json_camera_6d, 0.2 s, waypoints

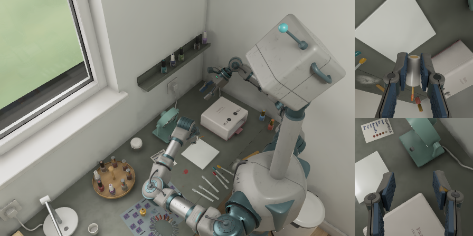R 142 -127 1638, -67 64 37, -32 -70 64, 50. L 78 109 1579, 18 35 92, -22 -90 39, 17. Base. Camera 1402, 0 -66 -75
{"right": {"position": [0.142, -0.127, 1.638], "rotation": [-0.668, -0.312, -0.676, -0.318, -0.701, 0.638], "gripper": 0.050}, "left": {"position": [0.078, 0.109, 1.579], "rotation": [-0.959, 0.271, 0.088, -0.218, -0.897, 0.385], "gripper": 0.017}, "base": [0.000, 0.000, 0.000]}

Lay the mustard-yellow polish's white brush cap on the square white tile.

{"right": {"position": [0.143, -0.128, 1.638], "rotation": [-0.668, -0.312, -0.676, -0.317, -0.702, 0.638], "gripper": 0.050}, "left": {"position": [0.089, 0.122, 1.602], "rotation": [-0.996, 0.022, 0.083, 0.016, -0.905, 0.426], "gripper": 0.000}, "base": [0.000, 0.000, 0.000]}
